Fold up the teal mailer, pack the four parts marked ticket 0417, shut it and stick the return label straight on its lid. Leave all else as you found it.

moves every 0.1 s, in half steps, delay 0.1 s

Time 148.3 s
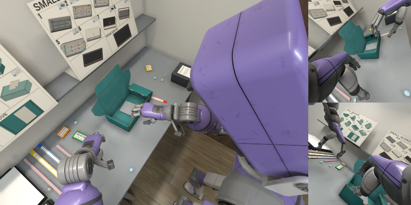C556 R487655334449585509419449527048t515516624i521579625m504578625r488579622e586677334 L450659300500600500520499402069t515495625i521411626m504412626r488412621e470634207

R529500573461540501500 L518502563t500489500i500511500m500512500r500512500
R529500573458542499500e494504485 L518504563t500490500i500511500m500512500r500512500
R528500575458542498500e493496512 L517506568t500490500i500512500m500512500r500512500
R528498575460542499500e488494516 L515506568t500491500i500513500m500513500r500512500
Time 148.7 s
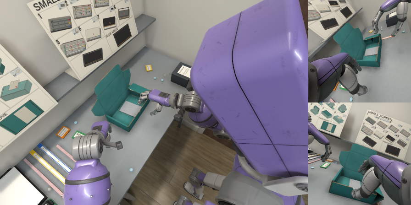C556 R493655349450586497432462563057t515511624i521583625m504583625r488584622e586678332 L454660313501600499521499402041t515483625i521426626m504427626r488427622e468636221

R528498577458544499500e482496511 L517506568t500490500i500513500m500513500r500512500
R528502575458542499500e486492523 L517508566t500490500i500506500m500506500r500505500
R524502576458542499500e481490526 L515510566t500489500i500506500m500505500r500505500
R521504579460542499500e468490520 L513514569t501493498i500506498m500504498
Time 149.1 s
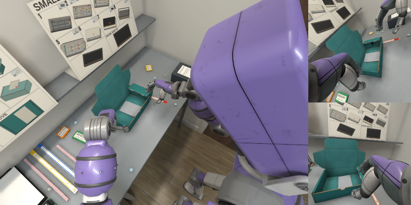C556 R499655365447584487456486589057t515511624i521583625m504583625r488584622e583676336 L457661328501600499520499402019t515471625i521437626m504438626r488437622e468637234

R510506578460542499500e464486527 L511516568t500499500i500503500m500502500
R499508577458542499500e465480537 L510518566t500497499i500502499m500501499
R487508577460542499500e451476533 L510520564t501488497i500506498m500503499
R477510573460542499500e449472533 L509526560t500499500i500499500m500499500
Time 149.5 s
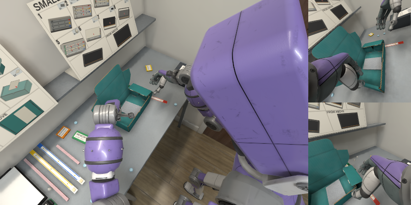C556 R499657381442578479485516598057t515511624i521583625m504583625r488584622e574672342 L460665342501600499520499402009t515465623i521442624m504441625r488439622e471637247

R470512569458542499500e451468539 L503540547t500498499i500501500m500501500
R470512563465538500500e452470530 L498550530t499506502i500496502m500498501
R481508541477524500500 L499536513i500498501
R492502515492510500500 L499512504
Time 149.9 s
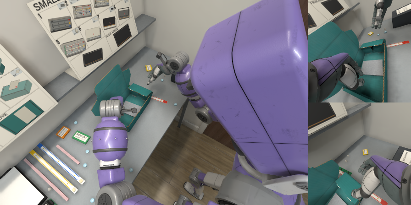C556 R493659393436572474510541591057t515511624i521583625m504583625r488584622e565666348 L460674349501600499520499402011t515466624i521440625m504440625r488439622e474640253

hold
hold
L501524502
L501550504
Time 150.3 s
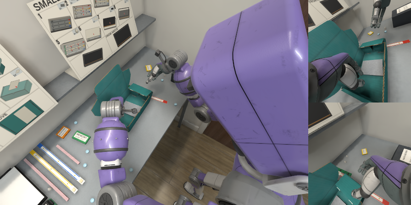C556 R493659394435572475511541591057t515511624i521583625m504583625r488584622e565666348 L460675349500600500520500402012t515467624i521440626m504440625r488439622e474640253

L502560506
R498502499 L502556506
R488510493494506500500e499498502 L501552502
R476518488487514499500e495496504 L500544500
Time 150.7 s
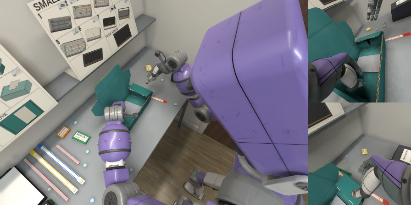C556 R492660393435572475512542590057t515511624i521583625m504583625r488584622e565666348 L461688350501600499520499402012t515467624i521440626m504440625r488439622e478645254

R470520488484518501500e485494498 L500524500
R468522488484518501500e485494498 L499516496
R468524488483516499500e488494503 L492516488
R468524490483516499500e490492507 L485516477t501499500
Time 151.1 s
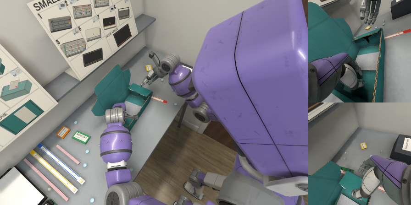C556 R486664390432569475523553582057t515511624i521583625m504583625r488584622e562665348 L460689350500600501520500402012t515467624i521439626m504440625r488439622e478645253

R468522488482518501500e490492507 L480516468
R466522489484518501500e490490507 L477516465
R465522487484516501500e488490508 L477518465t499501501
R468520488485516500500e488490508 L478520467496500501500t499502501i500502499
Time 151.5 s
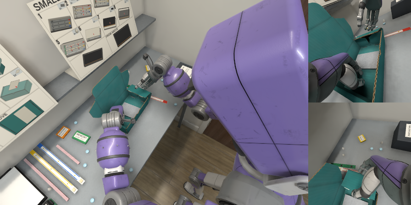C556 R479669388428565476533562571057t515511624i521583625m504583625r488584622e560663350 L457689345500600502520501402011t516465624i521438626m504440625r488439622e476646248

R481516491489510499500r499500500e492496502 L487528477
R488510493e498500499 L494538487i500503499
L498538492t497504501
Rr497499501 L498538492t496505501
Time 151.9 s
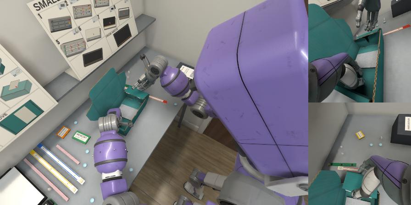C556 R477669387428565477537565567058t515510624i521583625m504583625r489584621e558661351 L455689343500600501520501402008t517463624i521440625m504440625r488439622e476646247

Lt496506501
L498538492t495507501
Rr497500501 Lt495507502
R493510498t500498500i500502500m500502500r496502501 Lt496505501i500499500
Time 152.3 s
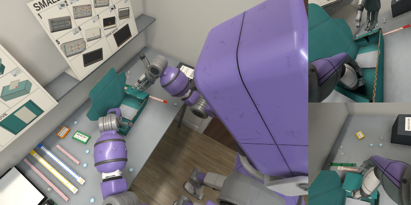C556 R477669388428565477537564567058t515510624i521583625m504583625r489584621e558661351 L455689343500600502520502402008t517464623i521441625m504441625r488439622e476646247

R493514510498496501500t500497500i500503500m500503500r496503501 Lt498498500i500501500m500501500
R491522521499492502500t500498500m500502500 Lt499493498i500504499m500502499
R490532517492496509500t500493500i499506500m500507500r497508501 Lt499488496i499507498m500504499
R490540503484502515500t500499500i499500500m500501500r499502501
